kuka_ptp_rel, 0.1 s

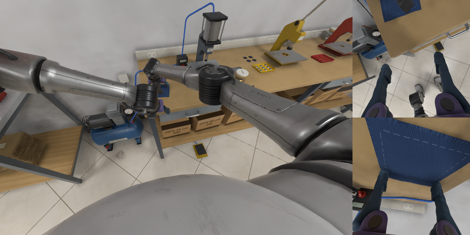R joints 75 -7 -94 26 -121 56 57, 734 -62 17, 50 -10 -86, 20 98 0, 100. L joints 99 7 -120 102 -120 60 -83, 486 -15 65, 47 -9 -88, -20 -98 0, 100. Torso joints 227. Camera 110 -18 508, 58 -15 -80, -25 -97 0

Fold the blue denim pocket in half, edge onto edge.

R: PTP_REL {A1 0.11, A2 0.36, A3 0.64, A4 0.51, A5 1.00, A6 1.07, A7 -0.87}
R: GRIP(99.6)
L: PTP_REL {A1 0.02, A2 -0.04, A3 0.03, A4 -0.06, A5 0.07, A6 0.01, A7 -0.06}
